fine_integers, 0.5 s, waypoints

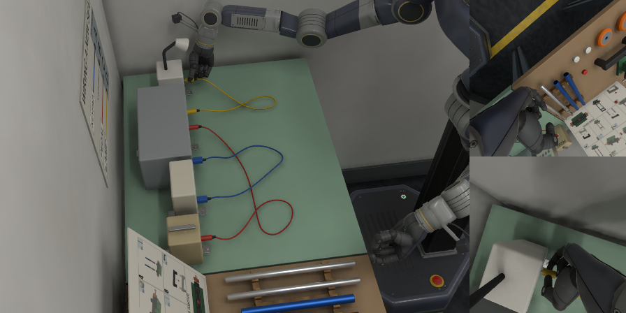R 700 -326 46, 40 69 -60, -4 -64 -77, 1, tips 15 35 105, 19 57 107, 6 45 63, -10 43 56, -22 42 51. L 338 393 136, 100 6 -2, 2 -9 100, 15, tips 17 -26 106, 17 -68 108, 7 -44 74, -10 -40 66, -21 -39 59. Base. Camera 712 1026 1306, -7 -63 -77, -99 13 -2
69960,-32563,4609,-22340,2685,-4472,74,1496,3523,10547,1856,5703,10706,627,4491,6254,-989,4296,5578,-2193,4185,5077,33754,39302,13577,12626,12237,13074,1486,1709,-2595,10635,1711,-6801,10770,653,-4360,7409,-962,-4041,6568,-2144,-3915,5939,0,0,0

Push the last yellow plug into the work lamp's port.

71124,-32362,5084,-22328,2590,-4581,20,2082,5224,9549,2244,3928,9544,626,4473,6320,-999,4321,5565,-2158,4185,5074,33832,39316,13530,12631,12248,13062,1491,1707,-2599,10634,1708,-6792,10773,652,-4362,7420,-963,-3983,6495,-2089,-3952,5958,10,0,6
